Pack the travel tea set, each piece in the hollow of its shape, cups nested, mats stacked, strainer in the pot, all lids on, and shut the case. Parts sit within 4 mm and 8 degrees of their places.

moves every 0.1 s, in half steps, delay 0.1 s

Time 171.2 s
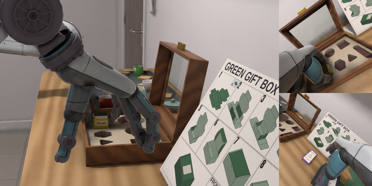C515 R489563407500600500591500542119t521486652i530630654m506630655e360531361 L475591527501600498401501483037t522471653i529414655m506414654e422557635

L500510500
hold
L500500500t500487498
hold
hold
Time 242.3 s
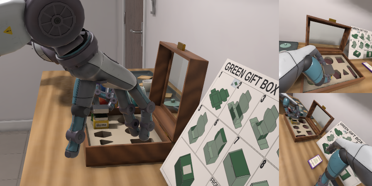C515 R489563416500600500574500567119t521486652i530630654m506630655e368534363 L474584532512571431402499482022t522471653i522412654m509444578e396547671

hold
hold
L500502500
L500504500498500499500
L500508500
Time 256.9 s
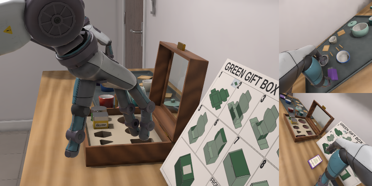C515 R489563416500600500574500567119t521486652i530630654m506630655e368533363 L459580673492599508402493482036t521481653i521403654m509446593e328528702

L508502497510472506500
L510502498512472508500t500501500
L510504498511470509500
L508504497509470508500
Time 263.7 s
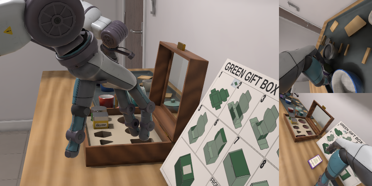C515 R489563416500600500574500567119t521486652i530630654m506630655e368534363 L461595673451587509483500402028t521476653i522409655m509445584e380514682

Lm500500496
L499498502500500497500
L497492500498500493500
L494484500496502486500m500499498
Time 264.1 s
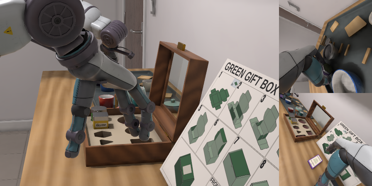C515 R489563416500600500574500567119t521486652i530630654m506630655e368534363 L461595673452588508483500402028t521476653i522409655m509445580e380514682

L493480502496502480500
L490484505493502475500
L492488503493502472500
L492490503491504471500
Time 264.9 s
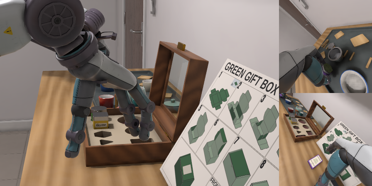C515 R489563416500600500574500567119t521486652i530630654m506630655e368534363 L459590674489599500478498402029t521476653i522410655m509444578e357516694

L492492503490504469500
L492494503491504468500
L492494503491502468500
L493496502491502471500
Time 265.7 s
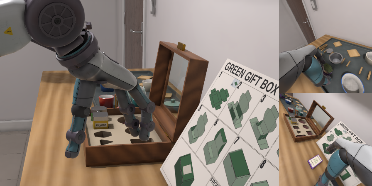C515 R489563416500600500574500567119t521486652i530630654m506630655e368534363 L458588674533593486471496404029t521476653i522410655m509444578e328527702

L492504503491504468500
L492506503490502469500
L493506502490502469500
L493508502492504469500
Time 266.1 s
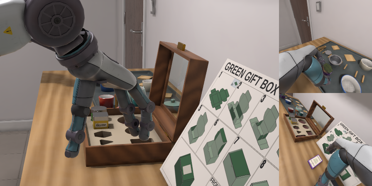C515 R489563416500600500574500567119t521486652i530630654m506630655e368534363 L457589674553582479468497405029t521476653i522410655m509444578e315533702

L492508503492504469500
L492508503491504468500
L495506503491504468500
L495508503491502471500
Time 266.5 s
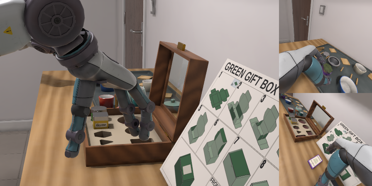C515 R489563416500600500574500567119t521486652i530630654m506630655e368534363 L457589674569567473465499406028t521476653i522410655m509444578e304537702

L495510503491502474500
L497508503494502479500
L499506502495502485500
L500504500498502490500
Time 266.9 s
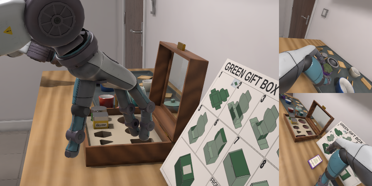C515 R489563416500600500574500567119t521486652i530630654m506630655e368534363 L456590674579552468463500407028t521476653i522410655m509444578e298538701

L500502500498500496500
hold
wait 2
L500502500
L500506503
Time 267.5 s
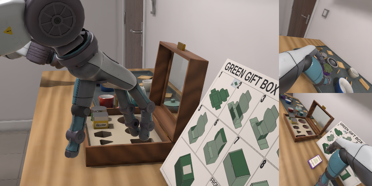C515 R489563416500600500574500567119t521486652i530630654m506630655e368534363 L456591674581550468463500407028t521476653i522410655m509444578e297538701

L502506501
L500506500
L498506499
L498506499
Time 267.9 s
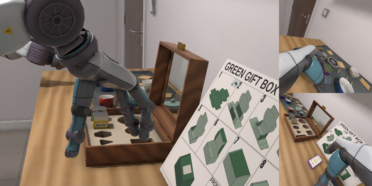C515 R489563416500600500574500567119t521486652i530630654m506630655e368534363 L456592675581549468463500407028t521476653i522410655m509444578e298538701

L500506500t502491499
L500508500
L500508500
L500506500
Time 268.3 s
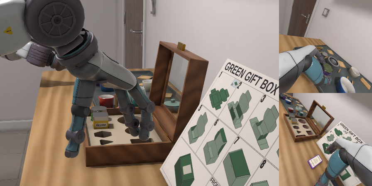C515 R489563416500600500574500567119t521486652i530630654m506630655e368534363 L456593675581549468463500407028t522476653i522410655m509444578e298538701

L500500500
hold
hold
L500500500
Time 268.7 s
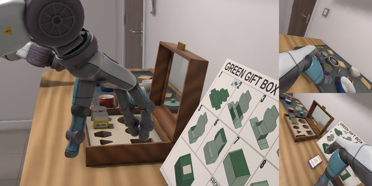C515 R489563416500600500574500567119t521486652i530630654m506630655e368534363 L456593675581550468463500407029t522476653i522410655m509444578e298538701

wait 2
Lt500492499i501507499
Lt500497500i500503500
Lt500501500i500499500
hold
Lt500501500i500499500
Li500499500
Lt500502500i499498500
Lt500506500i499494500m500501503
Lt500507500i500493500m500500507
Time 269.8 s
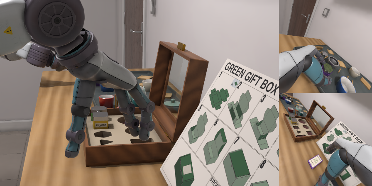C515 R489563416500600500574500567119t521486652i530630654m506630655e368534363 L456593675581550468463500407033t522479654i521407655m509444579e298538701

Lt500504500m500500507
Lm500500508
Lm500500507
Lm500501506
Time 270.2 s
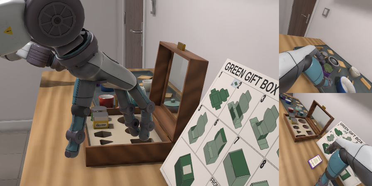C515 R489563416500600500574500567119t521486652i530630654m506630655e368534363 L456593675581550468463500407041t522484654i522401655m509445588e298538701

hold
hold
Lt499500500
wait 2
L499490502
L499480502
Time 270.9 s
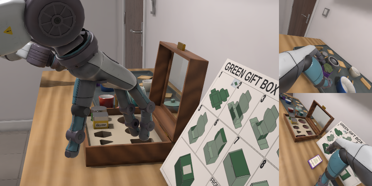C515 R489563416500600500574500567119t521486652i530630654m506630655e368534363 L456593675581550468463500407041t521484654i522400655m509446592e298538701

L497468500
L496460502
L497462500503502503500
L498468499505504504500t500499500
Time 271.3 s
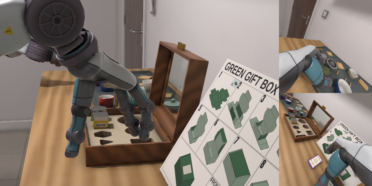C515 R489563416500600500574500567119t521486652i530630654m506630655e368534363 L456587675581550468463500407041t521484654i522400655m509446592e296538701

L503478500508506512500
L504486501513510519500i500501500
L506492500516514522500
L506494500516514522500
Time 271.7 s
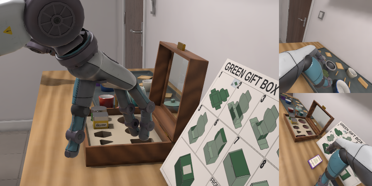C515 R489563416500600500574500567119t521486652i530630654m506630655e368534363 L456582675574558467458502409040t521484654i522401655m509446592e295538701

L507494498514512523500
L507492498516512525500t500499500
L507492498517514523500t500497499i500504499
L505494497516514522500t500499500i500501500
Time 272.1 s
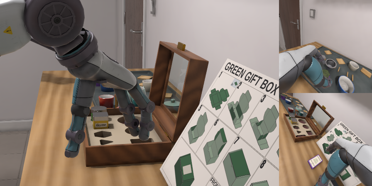C515 R489563416500600500574500567119t521486652i530630654m506630655e368534363 L456582675560574468449505414040t521483654i522401655m509446592e300536701

L505494497514514523500
L504494498514512523500t500501500
L507494498516512522500t500499500
L508494497516512522500
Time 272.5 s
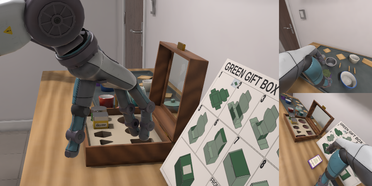C515 R489563416500600500574500567119t521486652i530630654m506630655e368534363 L457581674544586472440505420038t521482653i522402655m509446592e306535702

L508494497517514523500
L507494498516514525500
L505494497514512523500i500501500
L505496497516512522500
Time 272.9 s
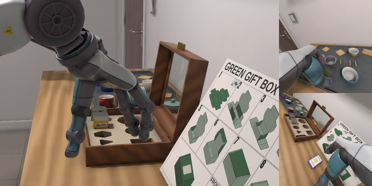C515 R489563416500600500574500567119t521486652i530630654m506630655e368534363 L457580674526594480431503428037t521481653i522402655m509446592e314533702

Re501500498 L505500497518512522500e544480499
L505504497518512522500
L505506497517510517500
L504510495517510515500
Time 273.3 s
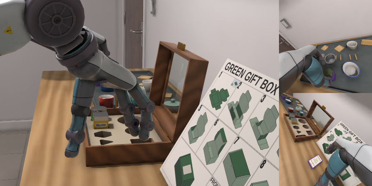C515 R489563416500600500574500567119t521486652i530630654m506630655e368534363 L458580674509599490425501434037t521481653i522403655m509446592e324529702

L504508498512508511500
L501506498509504508500
hold
hold
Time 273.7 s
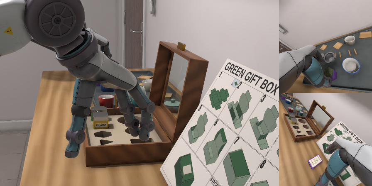C515 R489563416500600500574500567119t521486652i530630654m506630655e368534363 L458582674500600499421500439037t521481653i522403655m509446592e329528702

hold
L502506501
L502512501
L500518500
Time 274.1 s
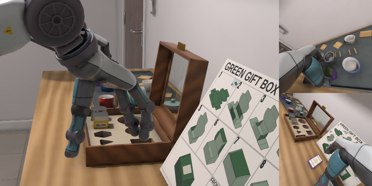C515 R489563416500600500574500567119t521486652i530630654m506630655e368534363 L458583674500600500421500439037t521481653i522403655m509446592e329528702

L500522500
L502522501500498500500
L502522501
L501520498500498500500
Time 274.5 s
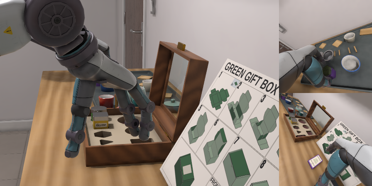C515 R489563416500600500574500567119t521486652i530630654m506630655e368534363 L458587674500600500422500438037t521481653i522403655m509446592e330529702

L500518500
L500514500
L500510500
hold
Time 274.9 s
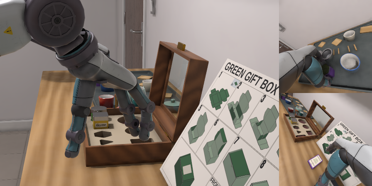C515 R489563416500600500574500567119t521486652i530630654m506630655e368534363 L458591674500600500422500437037t521481653i522403655m509446592e330530702

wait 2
Lt500497500i500504500
Lt500495500i500505500
Li500505500
Lt500496500i501506500
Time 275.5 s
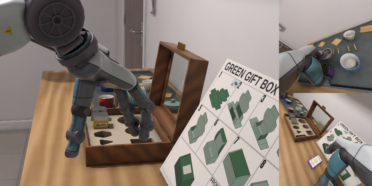C515 R489563416500600500574500567119t521486652i530630654m506630655e368534363 L458591674500600500422500437033t521479653i522406655m509446592e330530702

Lt500496500i501506500
Lt500496500i501506500
Lt500495500i500502500
Lt500496499i500505499
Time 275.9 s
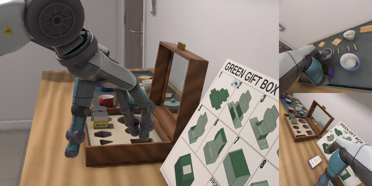C515 R489563416500600500574500567119t521486652i530630654m506630655e368534363 L458591674500600500422500437025t521474654i522412655m509446592e330530702

Lt501491498i501510498m500500497
Lt501487497i502515497m500501496
Lm500500496
Lt501485498i502515497m500500496
L500500500m500500496
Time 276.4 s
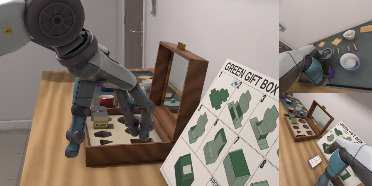C515 R489563416500600500574500567119t521486652i530630654m506630655e368534363 L458591674500600500422500437023t521474653i522414655m509446588e330530702

Lm500500496
hold
Lt501485497m500500496
hold
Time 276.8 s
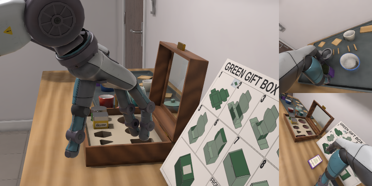C515 R489563416500600500574500567119t521486652i530630654m506630655e368534363 L458591674500600500422500437023t521473654i522414655m509446584e330530702

L500490500m500500497
L500472500m500499498
L500448500
L498426499m500498498e500480497
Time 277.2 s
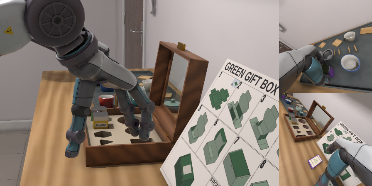C515 R489563416500600500574500567119t521486652i530630654m506630655e368534363 L458587674500600500422500437023t521473653i522413655m509446580e330529702

L501418493
L503424484
L505446464500502500500
L509472441500506500500
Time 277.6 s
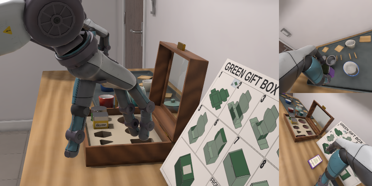C515 R489563416500600500574500567119t521486652i530630654m506630655e368534363 L459571671500600500422500437024t521473653i522413655m509444578e331526701

L512488426502508501500e539478492
L513498416502508501500
L513498410500508500500
L511502409499508502500
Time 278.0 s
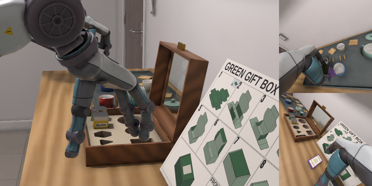C515 R489563416500600500574500567119t521486652i530630654m506630655e368535363 L461569655500600501419501442024t521473653i522413655m509444578e339522700

L510504413499506502500e552482487
L512502414500508500500
L513500413500508500500
L510502410499508502500e560482478
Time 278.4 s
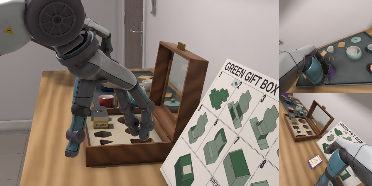C515 R489563416500600500574501567119t521486652i530630654m506630655e368534363 L463569635500600501415501447024t521473653i522413655m509444578e350519697

L513502410497508500500
L514500411498508499500
L513500413500508500500e565484469
L512500414500508500500
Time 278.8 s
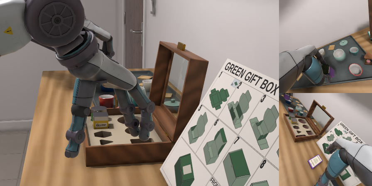C515 R489563416500600500574501567119t521486652i530630654m506630655e368534363 L466569616500600500412500452024t521473653i522413655m509444578e364516691

L511498411500508500500e564482463
L511500411499508502500
L511500411500508500500
L511502411498508499500e564486455
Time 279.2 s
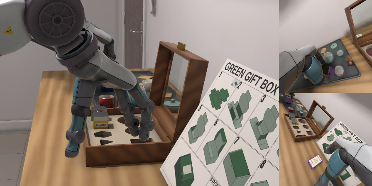C515 R489563416500600500574501567119t521486652i530630654m506630655e368535363 L468569597500600500410500457024t521473653i522413655m509444578e378512683

L510500410498508499500
L510500413500508500500e562484448
L510504413499508502500
L513502410500508500500
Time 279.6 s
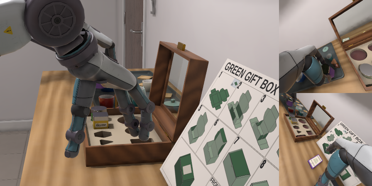C515 R489563416500600500574501567119t521486652i530630654m506630655e368534363 L470570577500600501407500462024t521473653i522413655m509444578e392509672

L513502410500508500500e558490440
L511500411498508499500
L510498413498508499500e550490440
L513500413498508499500
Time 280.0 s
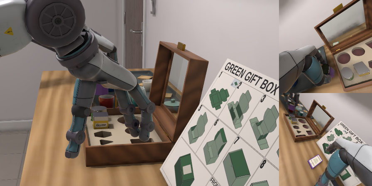C515 R489563416500600500574501567119t521486652i530630654m506630655e368535363 L473570558500600500405500468024t521473653i522413655m509444578e405507659

L513500410500508500500e549492432
L513502410500508500500
L513500410498508499500e541494429
L510502413498508499500
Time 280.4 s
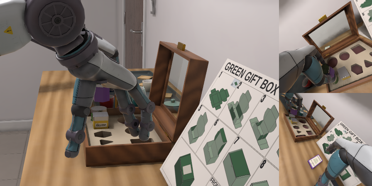C515 R489563416500600500574501567119t521486652i530630654m506630655e368534363 L475570538500600501404500474024t521473653i522413655m509444578e416506644

L510500413498508499500
L511498411498508499500e535498427
L508510422500508500500
L507526437500506500500
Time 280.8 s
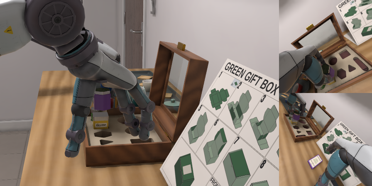C515 R489563416500600500574500567119t521486652i530630654m506630655e368534363 L477570519500600500402500479024t521473653i522413655m509444578e424505628

L506548460
L505556483498502499500e512526484
L500554497
L499542502
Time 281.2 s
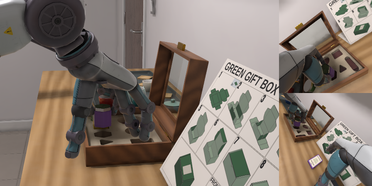C515 R489563416500600500574500567119t521486652i530630654m506630655e368534363 L478581511499600501402500482024t521473653i522413655m509444578e428510619

L499526502
L500510500
hold
hold
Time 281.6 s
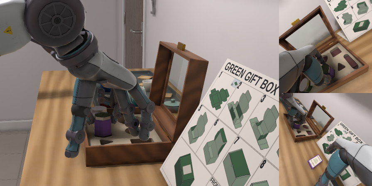C515 R489563416500600500574500567119t521486652i530630654m506630655e368534363 L478585512500600500402500482024t521473653i522413655m509444578e429514619

hold
L502500501498498499500
hold
L502502501498500499500
L502500501498500499500
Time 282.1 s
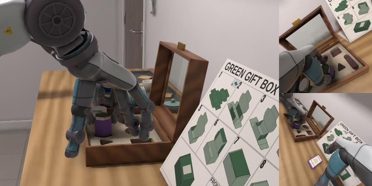C515 R489563416500600500574500567119t521486652i530630654m506630655e368534363 L478585512500600499402500481024t521473653i522413655m509444578e429514619

L500502500
L500506500
L500510500
L500512500
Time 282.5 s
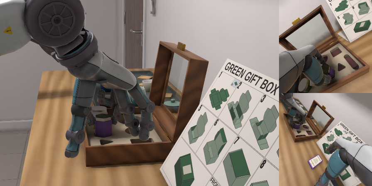C515 R489563416500600500574500567119t521486652i530630654m506630655e368534363 L479586512501600499402501481024t521473653i522413655m509444578e429515620

L500512500
L500512500
L500510500e502500501
L500512500
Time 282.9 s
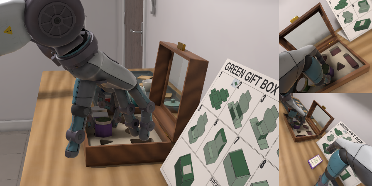C515 R489563416500600500574500567119t521486652i530630654m506630655e368534363 L479589512501600499402501481024t521473653i522413655m509444578e429516620

L500510500
L500512500
L500510500
L500506500
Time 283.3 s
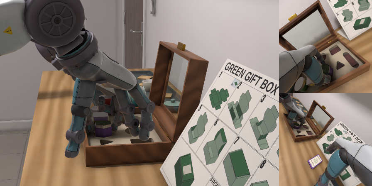C515 R489563416500600500574500567119t521486652i530630654m506630655e368534363 L479591512501600499402501481024t521473653i522413655m509444578e429517620

L500500500
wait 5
Lt500492498i501509498
Lt500499500i500502500
Lt500501500i500499500
L502500501
